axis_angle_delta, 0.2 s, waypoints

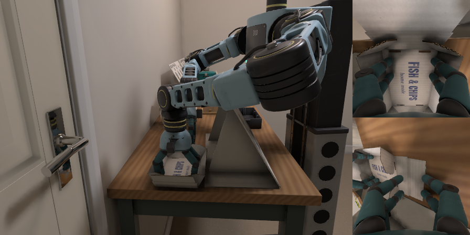R 347 8 31, 10 56 -82, -14 -81 -57, 36, tips 19 -23 131, 19 29 132, -19 29 132, -19 -24 131. L 387 217 16, 0 0 -100, 98 -18 0, 74, tips 19 46 131, 19 -44 131, -19 -46 131, -19 48 131. Base. Camera 390 858 359, -1 -96 -27, -100 2 -4

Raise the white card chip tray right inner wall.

right position: 0.3 0.7 0.9; rotation: 0.98 -0.21 -0.02 1.2; gripper: 2.2; thumb: 0.0 -0.1 0.0; index: 0.0 -0.8 -0.1; middle: 0.0 -0.8 0.0; ring: 0.0 0.0 0.0
left position: 0.0 0.1 -0.9; rotation: 0.05 -0.83 0.56 0.2; gripper: 7.3; thumb: 0.0 -0.2 0.1; index: 0.0 -0.1 0.1; middle: 0.0 0.2 0.1; ring: 0.0 0.1 0.0
base: 0.0 0.0 0.0
